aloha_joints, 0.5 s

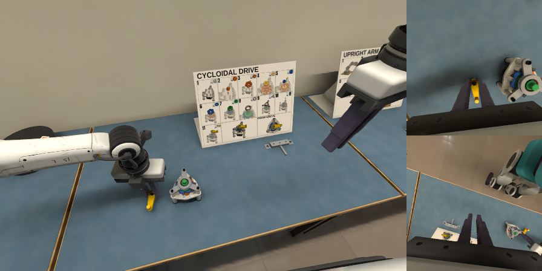R joints 103 74 -77 125 109 -109 41, 329 -311 303, 0 0 -100, -25 97 0, 13. L joints 77 33 -102 105 -105 75 -113, 408 122 26, 0 0 -100, -13 -99 0, 23. Torso joints 386. Base. Head -9 48. Camera 148 -12 573, 66 -10 -74, -15 -99 0
[1.349, 0.581, -1.774, 1.826, -1.838, 1.309, -1.969, 0.18, 1.805, 1.284, -1.338, 2.189, 1.901, -1.894, 0.713, 0.10, 0.386, 0.000, 0.000, 0.000, -0.149, 0.839]

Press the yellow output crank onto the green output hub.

[1.521, 0.584, -1.670, 1.919, -1.648, 1.464, -1.779, 0.00, 1.803, 1.284, -1.339, 2.189, 1.900, -1.892, 0.713, 0.10, 0.386, 0.000, 0.000, 0.000, -0.151, 0.838]
